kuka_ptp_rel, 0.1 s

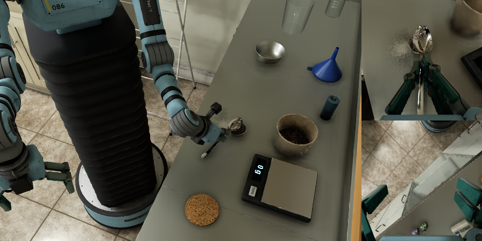R joints 70 0 45 0 -115 0, 553 -212 258, 0 0 -100, 0 100 0, 120. L joints 37 -5 50 -44 -99 -68, 439 317 61, -16 65 -75, 94 32 8, 5. Torso joints 500. Camera 982 -52 915, -59 24 -77, 40 92 -1

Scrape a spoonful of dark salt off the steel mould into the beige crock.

R: PTP_REL {A1 0.03, A2 -0.02, A3 -0.06, A4 -0.01, A5 0.03, A6 0.01}
L: PTP_REL {A1 0.11, A2 0.71, A3 0.53, A4 1.28, A5 -0.56, A6 0.17}
L: GRIP(0.0)
